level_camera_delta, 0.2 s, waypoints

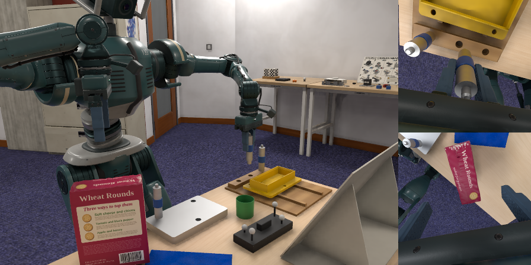R -219 177 710, 0 100 0, 18 0 -98, 110. L 172 372 1163, 0 100 0, -68 0 -74, 27. Base. Camera 1249, -1 26 97, 100 3 0

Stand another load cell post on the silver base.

R500501499 L470490450500500500473 B499500500
